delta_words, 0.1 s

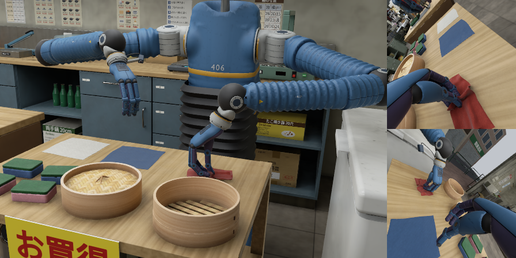R -196 317 1201, 4 100 -8, 45 -9 -89, 39, tips 15 14 144, 23 69 142, 6 68 142, -10 69 138. L 62 463 1077, 19 98 0, 98 -19 2, 1, tips 15 -35 144, 23 -50 141, 6 -51 141, -11 -47 138. Camera 1229, 1 30 96, 100 -3 0

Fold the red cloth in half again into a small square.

R right 0 tipaway 0t500500500i500500500m500500500r500501500 L down 2 tipaway 0 close 1t501491500i499504499m500502499r500500500
